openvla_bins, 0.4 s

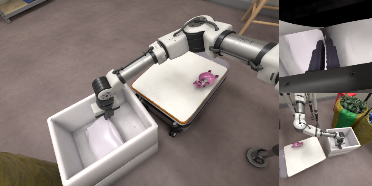R -153 111 692, -12 57 81, 85 -36 38, 6. Camera 897, -11 -56 -82

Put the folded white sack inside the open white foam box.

141 136 152 137 141 121 17
